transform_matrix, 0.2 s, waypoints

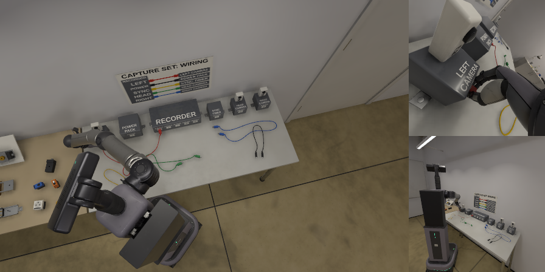R 517 -174 48, 3 -9 -100, -70 -71 4, 11, tips 11 29 104, 20 51 105, 7 53 105, -8 36 47. Base. Camera -272 -78 1514, 21 -31 -93, -81 -58 1
matrix: 0.709 -0.704 0.034 0.517 -0.700 -0.709 -0.089 -0.174 0.087 0.039 -0.995 0.048; gripper: 0.011; thumb: 0.011 0.029 0.104; index: 0.020 0.051 0.105; middle: 0.007 0.053 0.105; ring: -0.008 0.036 0.047
base: 0.000 0.000 0.000

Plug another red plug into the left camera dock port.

matrix: 0.709 -0.704 0.040 0.514 -0.699 -0.709 -0.093 -0.172 0.094 0.038 -0.995 0.048; gripper: 0.000; thumb: 0.020 0.059 0.088; index: 0.017 0.035 0.098; middle: 0.005 0.038 0.097; ring: -0.008 0.035 0.048
